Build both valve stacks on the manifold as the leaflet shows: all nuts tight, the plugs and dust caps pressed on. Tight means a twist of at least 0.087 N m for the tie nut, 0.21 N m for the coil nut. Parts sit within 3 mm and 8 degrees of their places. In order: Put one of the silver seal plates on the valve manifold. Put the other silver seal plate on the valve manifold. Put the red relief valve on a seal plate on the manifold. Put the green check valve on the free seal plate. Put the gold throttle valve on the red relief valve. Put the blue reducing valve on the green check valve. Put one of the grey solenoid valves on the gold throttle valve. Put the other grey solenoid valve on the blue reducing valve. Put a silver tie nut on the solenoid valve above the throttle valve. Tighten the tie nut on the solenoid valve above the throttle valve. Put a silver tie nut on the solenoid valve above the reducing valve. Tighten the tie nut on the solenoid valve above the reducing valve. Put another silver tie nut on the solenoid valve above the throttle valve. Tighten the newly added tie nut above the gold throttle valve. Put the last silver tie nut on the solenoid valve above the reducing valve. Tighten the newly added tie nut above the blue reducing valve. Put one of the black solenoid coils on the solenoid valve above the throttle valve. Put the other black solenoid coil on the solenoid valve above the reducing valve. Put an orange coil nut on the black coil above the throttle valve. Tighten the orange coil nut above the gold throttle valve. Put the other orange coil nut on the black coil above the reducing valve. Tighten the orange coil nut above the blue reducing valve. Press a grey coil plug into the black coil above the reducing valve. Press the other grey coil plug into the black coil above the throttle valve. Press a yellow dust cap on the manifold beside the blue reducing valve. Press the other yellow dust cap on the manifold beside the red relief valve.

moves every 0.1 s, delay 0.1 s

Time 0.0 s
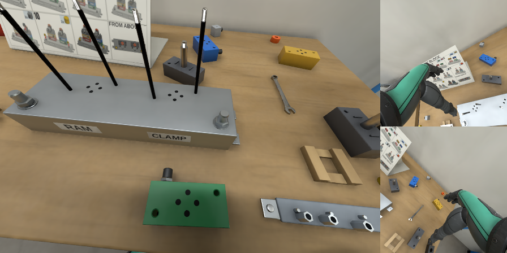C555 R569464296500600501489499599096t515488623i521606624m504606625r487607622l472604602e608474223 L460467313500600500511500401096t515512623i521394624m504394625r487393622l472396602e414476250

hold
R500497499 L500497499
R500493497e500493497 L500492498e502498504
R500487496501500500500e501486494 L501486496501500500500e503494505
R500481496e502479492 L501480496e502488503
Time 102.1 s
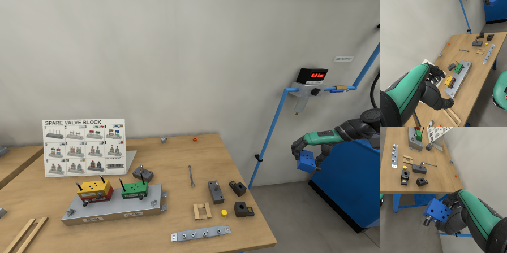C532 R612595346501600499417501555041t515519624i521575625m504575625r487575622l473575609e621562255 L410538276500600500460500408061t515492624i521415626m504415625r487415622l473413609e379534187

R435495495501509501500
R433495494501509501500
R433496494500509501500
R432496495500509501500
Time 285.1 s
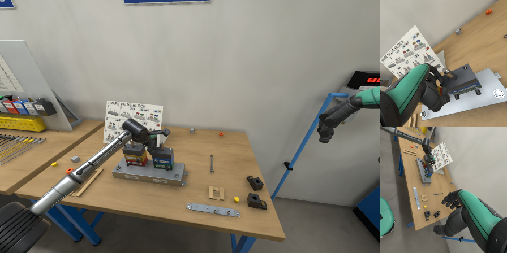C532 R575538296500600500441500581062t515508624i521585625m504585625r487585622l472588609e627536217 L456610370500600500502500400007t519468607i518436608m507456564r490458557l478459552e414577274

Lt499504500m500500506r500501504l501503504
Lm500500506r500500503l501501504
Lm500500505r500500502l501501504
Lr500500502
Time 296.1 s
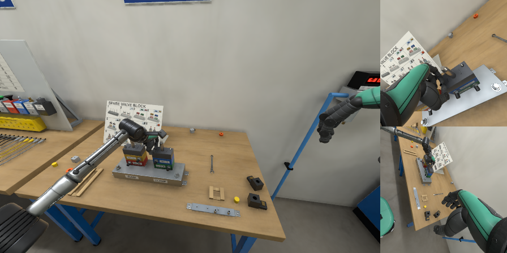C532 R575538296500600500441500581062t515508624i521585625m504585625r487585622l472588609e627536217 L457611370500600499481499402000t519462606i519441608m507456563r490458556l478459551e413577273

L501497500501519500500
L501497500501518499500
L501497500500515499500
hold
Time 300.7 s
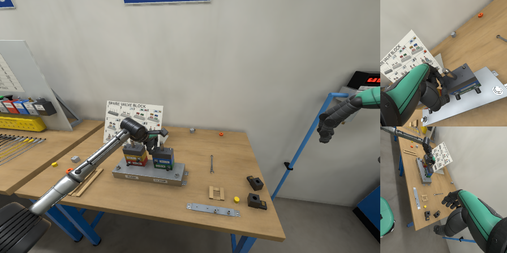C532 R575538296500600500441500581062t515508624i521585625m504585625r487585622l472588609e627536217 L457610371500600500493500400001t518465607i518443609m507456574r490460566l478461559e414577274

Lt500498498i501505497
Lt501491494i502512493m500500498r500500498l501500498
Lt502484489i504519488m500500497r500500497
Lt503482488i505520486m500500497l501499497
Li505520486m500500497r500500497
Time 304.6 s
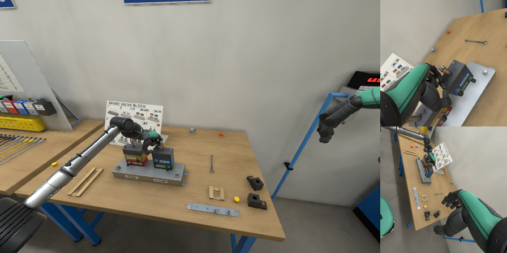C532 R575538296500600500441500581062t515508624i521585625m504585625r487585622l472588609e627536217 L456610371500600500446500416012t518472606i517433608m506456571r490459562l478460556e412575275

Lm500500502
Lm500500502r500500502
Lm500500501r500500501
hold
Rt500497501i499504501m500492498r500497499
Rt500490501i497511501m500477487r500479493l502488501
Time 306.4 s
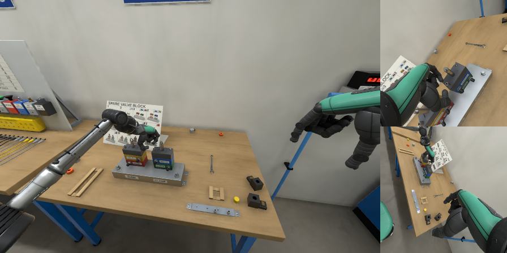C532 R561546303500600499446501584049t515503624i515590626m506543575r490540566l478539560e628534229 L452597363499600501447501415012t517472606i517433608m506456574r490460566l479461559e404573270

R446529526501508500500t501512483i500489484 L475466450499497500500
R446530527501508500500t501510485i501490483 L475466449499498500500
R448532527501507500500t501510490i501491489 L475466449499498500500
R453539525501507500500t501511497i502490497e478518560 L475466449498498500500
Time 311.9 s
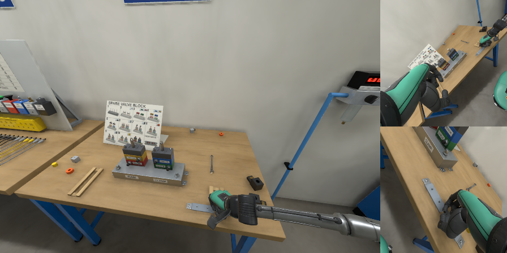C532 R528647322500600500461500592000t518535606i519555608m507544563r490541557l478542551e612570268 L411538278500600500460500408012t517472606i517433608m506456574r490460566l479461559e374559217

R490467505500496500500e501488507
R482462510500493500500
R473458514500489500500
R468457516500487500500
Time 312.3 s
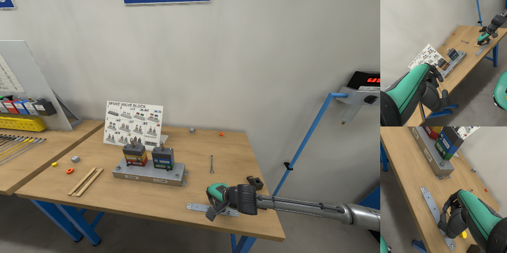C532 R522633325500600500455500589001t518535606i519555608m507545562r490543556l478542551e610565273 L411538278500600500460500408012t517472606i517433608m506456574r490460566l479461559e374559217

R466456517500486500500
R466456518500486500500
R467456518500487500500
R468458516500487500500e478486526
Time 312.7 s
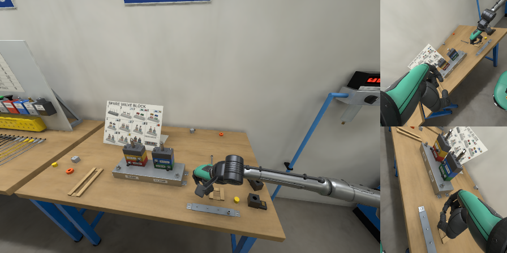C532 R508615332500600500438500578001t518535606i519555608m507545562r490543556l478542551e602562284 L411538278500600500460500408012t517472606i517433608m506456574r490460566l479461559e375559217

R472463514500488500500
R476470512500491500500t500506498
R484479508500494501500
R490486505501496501500
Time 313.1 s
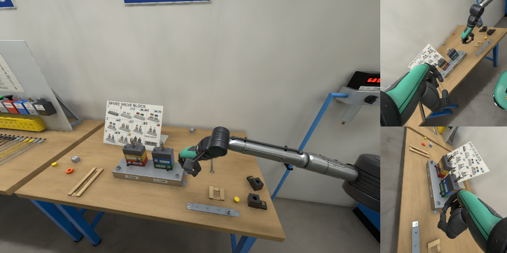C532 R497601337500600500427501568001t518535606i519555608m507545562r490543556l478542551e594557291 L411538278500600500460500408012t517472606i517433608m506456574r490460566l479461559e375559217

R496493503
hold
hold
R500500499
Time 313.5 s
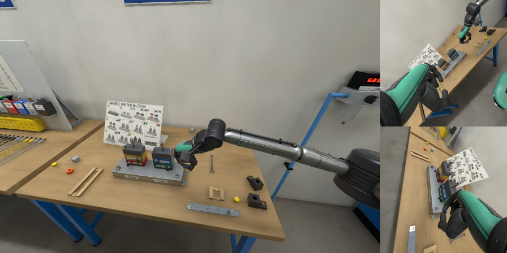C532 R495598338500600500425499566001t517535606i519555608m507545562r490543556l478542551e594557292 L411538278500600500460500408012t517472606i517433608m506456574r490460566l479461559e374559217

Rt500505498 B500501500
B502506496
B506517489
R498500501 B512530482
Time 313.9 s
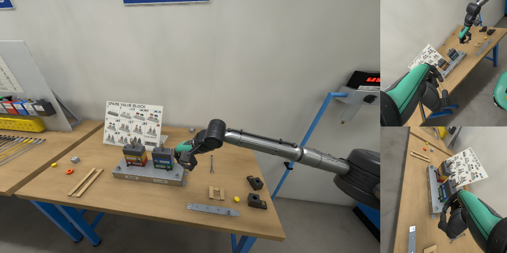C532 R495598338499600501425499566001t517535606i519555608m507545562r490543556l478542551e593557293 L411538278500600501460500408012t517472606i517433608m506456574r490460566l479461559e374559216

B516541476
B519550470
B522556466
B524560463
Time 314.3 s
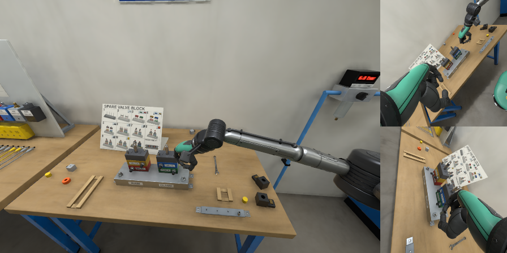C532 R495598338500600501425499566001t517535606i519555608m507545562r490543556l478542551e594557292 L411538278500600500460500408012t517472606i517433608m506456574r490460566l479461559e375559217

B524560463
B523558464
B521554467
B518547471
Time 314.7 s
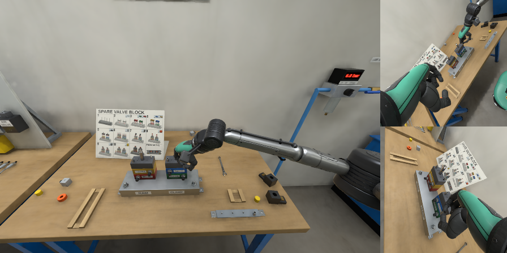C532 R496598338500600500425500566001t517535606i519555608m507545562r490543556l478542551e594557292 L411539278500600500460500408012t517472606i517433608m506456574r490460566l479461559e375559216

B514537478
B510525485
B505512493
hold
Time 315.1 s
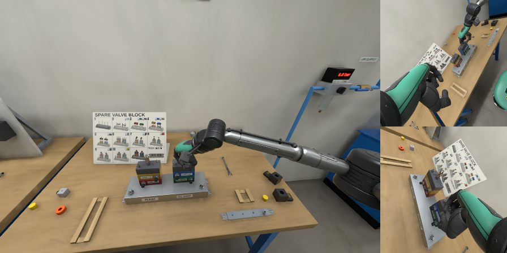C532 R496598338500600500425500566001t517535606i519555608m507545562r490543556l478542551e595557292 L412539278501600500460500408012t517472606i517433608m506456574r490460566l479461559e376559216

hold
hold
hold
hold
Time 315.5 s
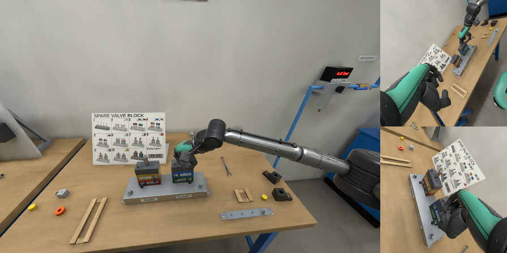C532 R495598338500600501425499566001t517535606i519555608m507545562r490543556l478542551e593557292 L411538278500600500460500408012t517472606i517433608m506456574r490460566l479461559e374559217

hold
hold
hold
hold
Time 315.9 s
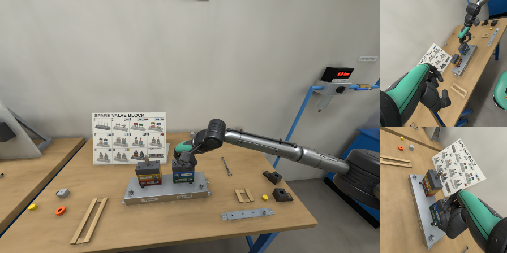C532 R495598338500600500425499566001t517535606i519555608m507545562r490543556l478542551e593557292 L411538278500600500460500408012t517472606i517433608m506456574r490460566l479461559e374559217

hold
R490501504500496500500
R481502509500492500500
R470503514500488500500
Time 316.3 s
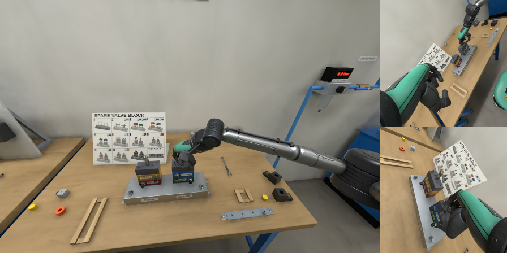C532 R492599340500600500422500562001t517535606i519555608m507545562r490543556l478542551e590557294 L411538278500600500460500408012t517472606i517433608m506456574r490460566l479461559e374559217

R462504519500485500500
R455505522500483500500
R453505522501482500500
R458504520501483500500
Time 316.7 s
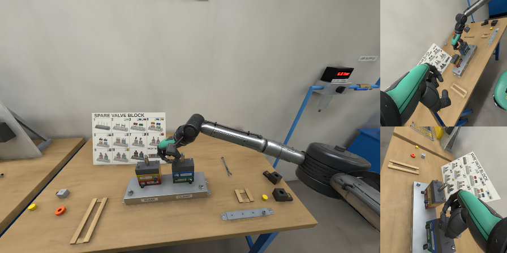C532 R474601348500600500409501542001t517535606i519555608m507545562r490543556l478542551e571558301 L411538278500600500460500408012t517472606i517433608m506456574r490460566l479461559e375559217

R466503516501486501500
R477502511500491501500
R486502507501495500500
R494500504501497500500
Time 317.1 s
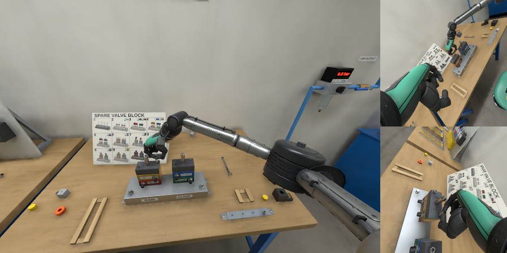C532 R464602353501600499404501528001t517535606i519555608m507545562r490543556l478542551e557558303 L411538278500600500460500408012t517472606i517433608m506456574r490460566l479461559e375559217

hold
hold
R500500500
R500501500500501501500
R501503501500501503500
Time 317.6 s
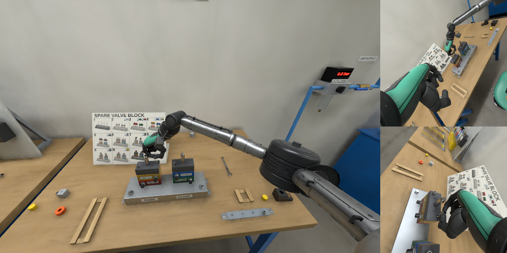C532 R463602353500600500404500527001t517535606i519555608m507545562r490543556l478542551e557559303 L411538278500600500460500408012t517472606i517433608m506456574r490460566l479461559e375559217

R503506502500502505500
R503507502500502505500
R502505501500501504500
hold
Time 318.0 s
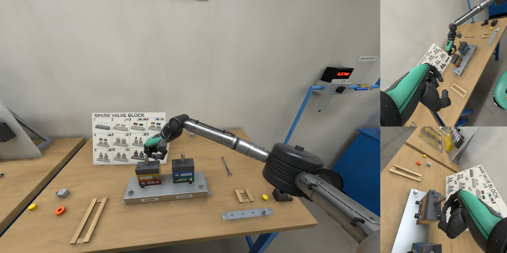C532 R463605354494600500404494529001t517535606i519555608m507545562r490543556l478542551e559562302 L411538278500600500460500408012t517472606i517433608m506456574r490460566l479461559e374559217

R501501500
R500500500
hold
hold
R500500500t501505499i502493495
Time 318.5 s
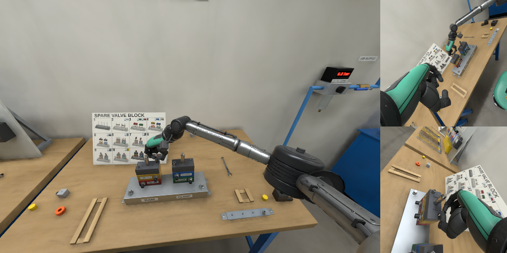C532 R464605354493600500404493529001t517535606i519555608m507545562r490543556l478542551e560562302 L411538278500600500460500408012t517472606i517433608m506456574r490460566l479461559e375559217

R500501500
R500502500500501500500
R500502500500503500500
R500501500500505500500
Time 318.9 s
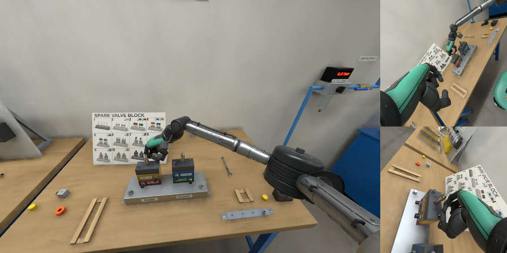C532 R464606354493600500405493530001t517534607i520555607m507545562r490543556l478542551e560562302 L411538278500600500460500408012t517472606i517433608m506456574r490460566l479461559e375559217

R500502499500506500500t501506498i500492495
R500501499500507500500i500491495
R500501500500507500500t501507497
R500501500500507500500
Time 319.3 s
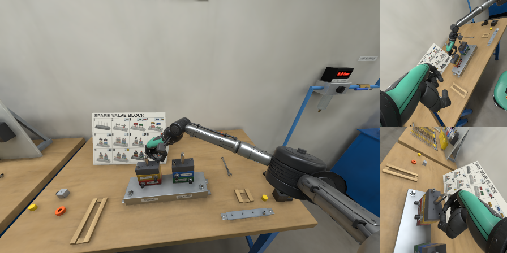C532 R464606354493600500407493537001t517534607i519555607m507545562r490543556l478542551e561562302 L411538278500600500460500408012t517472606i517433608m506456574r490460566l479461559e374559217

R500501500500507500500t501506497i502492495
R500501500500507500500t501506498i502493495
R500502500500507500500t501505498
R500502499500507500500i501494496
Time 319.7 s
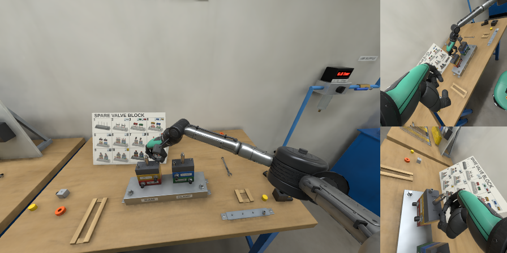C532 R464607355493600501412493548001t517534607i520554607m507545562r490543556l478542551e562563301 L411538278500600500460500408012t517472606i517433608m506456574r490460566l479461559e374559217

R500502499500506500500
hold
R500500499500501500500
hold
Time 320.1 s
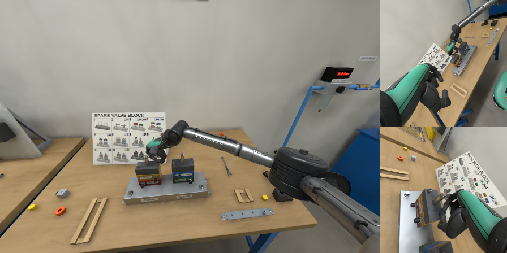C532 R464608355493600502416493554001t517534607i520555607m507545562r490543556l478542551e562563301 L411538278500600500460500408012t517472606i517433608m506456574r490460566l479461559e374559217

hold
R500500498499504496500
R501500497498509493500
R501500497498521494500
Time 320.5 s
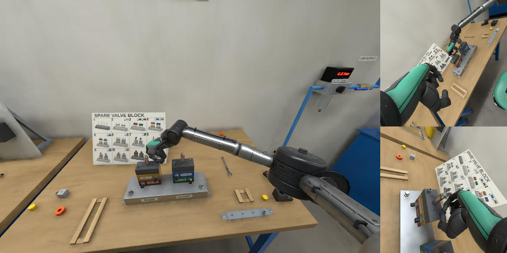C532 R464607354498600500419498559001t517534607i520555607m507545562r490543556l478542551e561562302 L411538278500600500460500408012t517472606i517433608m506456574r490460566l479461559e374559216

R502500497499532497500t502506497i501492495
R501500497500538499500t502507497
R501500497501540499500i501491495
R500500497501540499500e477500500
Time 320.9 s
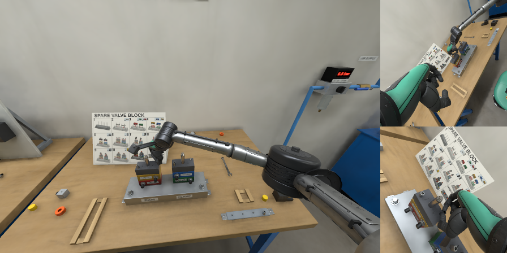C532 R465608354500600500457500590001t518535607i519556608m507545562r490543556l478542551e556562302 L411538278500600500460500408012t517472606i517433608m506456574r490460566l479461559e374559216

R500500497501540500500
R500500497500540500500
R500499497500540499500
R499499497500540499500e458493495
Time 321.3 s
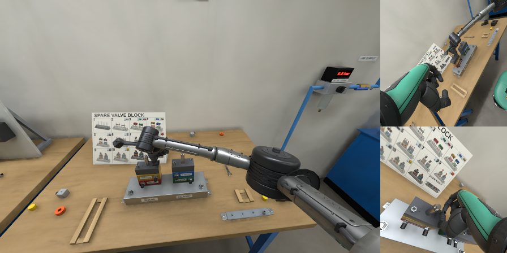C532 R465608353500600500513501599001t518535607i519556608m507545562r490543556l478542551e544562301 L411538278500600500460500408012t517472606i517433608m506456574r490460566l479461559e374559216

R499500498500540499500e458481495
R499499498500540499500e457474494
R499499498501538499500e457479489
R499498499501525500500
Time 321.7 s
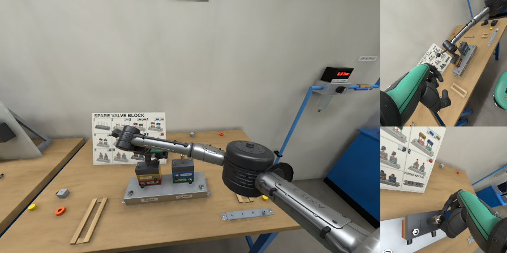C532 R465608353500600500564500577001t518535607i519555607m507545562r490543556l478542551e527554298 L411538278500600500460500408012t517472606i517433608m506456574r490460566l479461559e374559217

hold
hold
Rt500506498
Rt500504498i501494496
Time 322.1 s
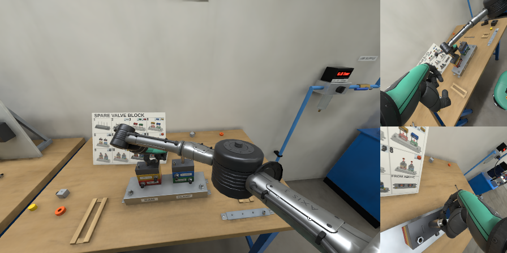C532 R465608353500600500570500571001t518535607i519555608m507545562r490543556l478542551e524554297 L411538278500600500460500408012t517472606i517433608m506456574r490460566l479461559e374559217

R498498499500497499500t500502499i500498499
R498498498500491499500t500500499i500501500
R498499499500473500500t500499500i500501500
R500500500499455500500t500497500i500501499
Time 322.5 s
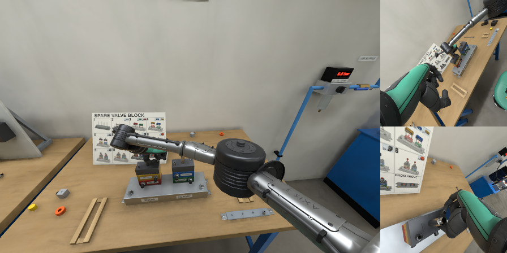C532 R464607353500600500557500582002t518535607i518558609m507545562r490543556l478542551e529554299 L411538278500600500460500408012t517472606i517433608m506456574r490460566l479461559e375559217

R501501500499445500500t500496500i500501499e558498516
R501501500499443500500t500494501i499506499m500499502r500499501l500499501
R501501500499443501500t500495500i499508499m500499506r500499502l500500503e552497506
R500501501500443501500t500504500i500501500m500499512r500498510l501497508
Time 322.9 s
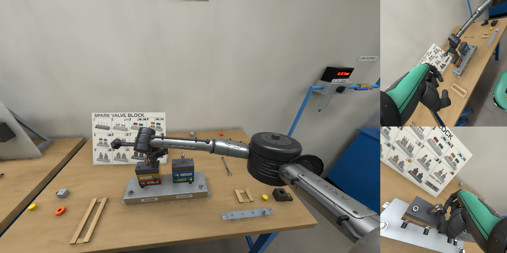C532 R464608353501600500480500598010t518529607i518564608m507544564r490542557l478541552e551553304 L411538278500600500460500408012t517472606i517433608m506456574r490460566l479461559e374559217

R500500502500447501500i500501500r500498509e533497500
R500500503499451501500t500505499e521495500
R500499503499454501500t500503499i500502500l500500502
R500500503499455501500
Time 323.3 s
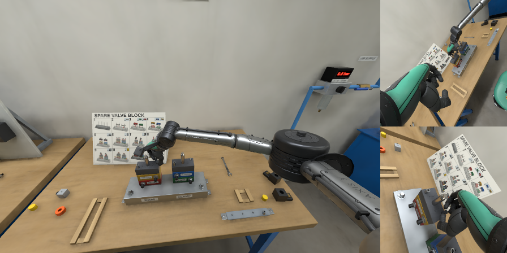C532 R464608353502600501420501559005t518534606i518565608m507544574r490540566l479539559e560552304 L411538278500600500460500408012t517472606i517433608m506456574r490460566l479461559e374559217

R499499502499464502500
R499499501500484502500t500497500i500499500
R500500501500505501500t500504497i501493497m500500498r500500499l500500499e503495500
R502500501500524500500t501512493i502486493m500500497r500500497l501500497
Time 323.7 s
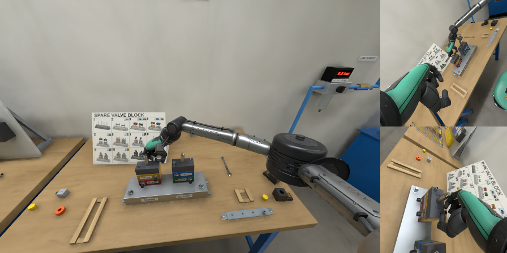C532 R464608354500600501406499533006t518533606i518565608m507544574r490540566l479539560e559554304 L411538278500600500460500408012t517472606i517433608m506456574r490460566l479461559e374559217

R502500499499536500500t502518489i504482490m500500497e503482503
R500500498500542500500t502516491i503487493m500500497r500500497l501501497
R500500499500545500500t503517490i503486492m500500497r500500497l501500497
R500500499500547500500i503485492m500500497l501500498
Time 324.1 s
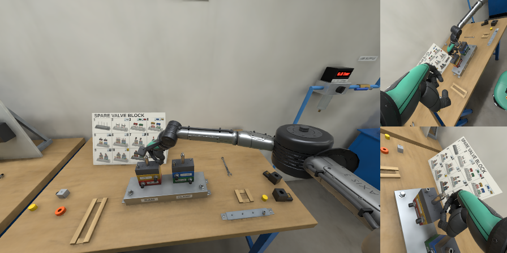C532 R464608354500600500440500580000t518537605i518559606m507544570r490540562l479539556e559549305 L411538278500600500460500408012t517472606i517433608m506456574r490460566l479461559e374559217

R500500499500547499500t503517489m500500497r500500497l500500498e472499500
R500500499500547499500i503484491m500500497r500501497l500500498
R499500499500547499500
R499500499500547499500m500500497r500501498l500501498e456503493
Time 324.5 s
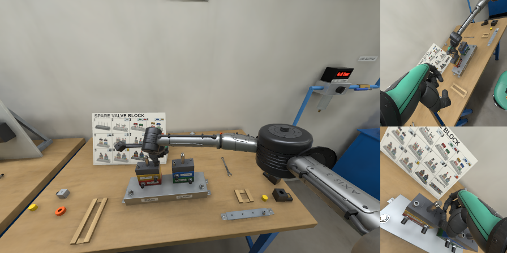C532 R465608353500600500502500600000t517537605i519559606m507544566r490541559l479539553e546549304 L411539278500600500460500408012t517472606i517433608m506456574r490460566l479461559e375559217

R499500499500547499500
R499499499501547499500
R499499499501544499500t503513492i501488493m500501499r500501499
R499499499500526499500t501505498i500496498m500501500r500501500
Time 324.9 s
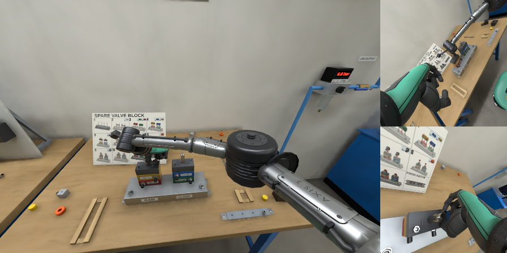C532 R464608353500600500563500578000t516537606i519558606m507544564r490541557l479540552e527551299 L411538278500600500460500408012t517472606i517433608m506456574r490460566l479461559e375559217

R500499500499503500500t500499500i501500500m500500501r500500501
R501500500499475500500t500498500i501501500r500499501e529496512
R502501501500455500500t500497501i500502500
R503501501500445500500t500497500i500503500e558493517
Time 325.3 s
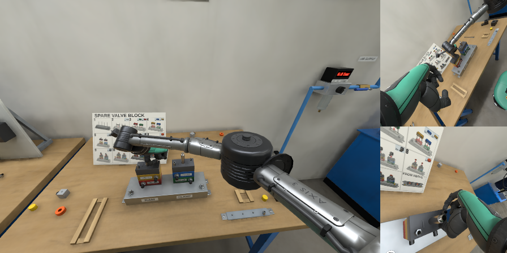C532 R464608353500600500541499591002t516535606i519560607m507544565r491541558l479540552e535550302 L411539278500600500460501408012t517472606i517433608m506456574r490460566l479461559e375559217

R502501501499443500500t500495500i500505500m500499501r500500501l500499501
R501500500499442500500t501493500i499504500m500499505r500500504l501498503
R500500500499443501500t502502500i499498501m500499509r499500508l500499507e543497503
R500500501499448501500t501504500
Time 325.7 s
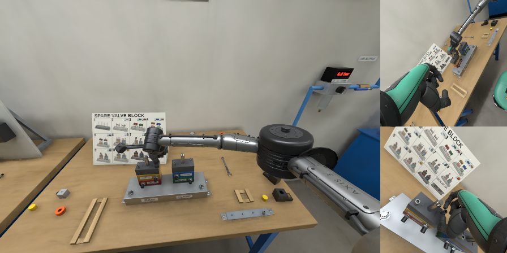C532 R464608353501600500461500592009t517530606i518564607m507543570r490540562l479539555e555548305 L411538278500600500460500408012t517472606i517433608m506456574r490460566l479461559e375559217

R500499502499453501500t501504500e520496500
R499499502500456501500t500503500i500495500r500500501
R499499503500458501500i500495500
R499499502499461501500
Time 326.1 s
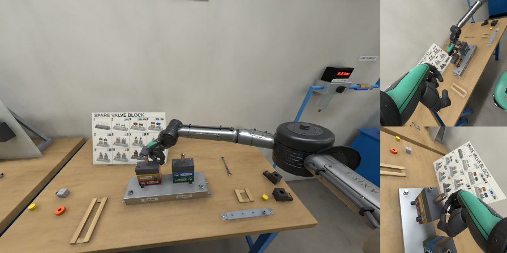C532 R464608354501600501413501549001t518535606i518559608m507543574r490541566l478539559e560549305 L411538278500600500460500408012t517472606i517433608m506456574r490460566l479461559e374559217

R499500501499478502500t500498500i500499500
R500500500500499501500t501505496i502493495m500500499r500500499l501500499
R502500500500519500500t502513492i503487491m500500497r500500497l501500497
R502500499500533500500t502516490i503484489e506497500
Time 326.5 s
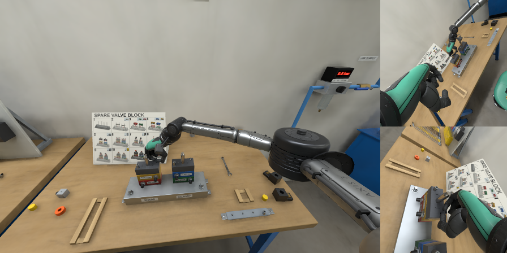C532 R464608354500600501407500537000t518535605i519557608m507543574r490541566l479539559e559551304 L411538278500600500460500408012t517472606i517433608m506456574r490460566l479461559e375559216

R501499498500541500500t501514492i503485490m500500497r500500497
R501499498500545500500i503484490m500500497r500500497l501501498
R501499498500546500500t501513493i503485491m500500497l501501498
R501499498501547500500m500500497r500500497l500501498
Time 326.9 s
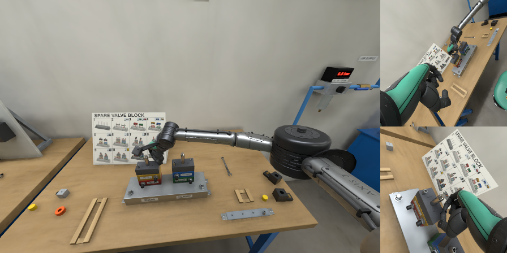C532 R465608354500600500450500587000t518536605i519557608m507543569r490540561l479540555e558550305 L411538278500600500460500408012t517472606i517433608m506456574r490460566l479461559e375559216

R500499498501547499500t501511494i503486492m500500497l500500498
R500499498500547499500t501510494i503487492m500500497r500501497l500500498
R500499498500547500500t500509495i502488493m500500497l500501498
R500499498500547500500t500508496i502489494r500501497e454503491
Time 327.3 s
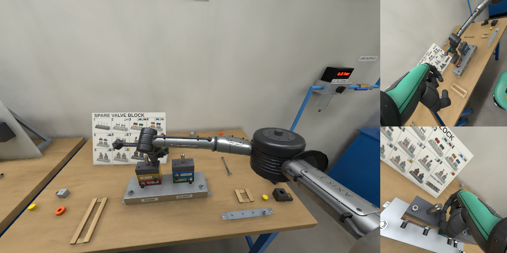C532 R465608353500600500515500599000t519536606i520557608m507543565r490541558l479540552e543552303 L411538278500600500460500408012t517472606i517433608m506456574r490460566l479461559e375559217

R499499498501546500500i501490494m500501498r500501498l500501499
R498499498500546499500t501507496i498492494e446498482
R499499498500532499500t500503498i501496497r500501500
R499499498500510499500t501500500i502499500m500499501r500499501
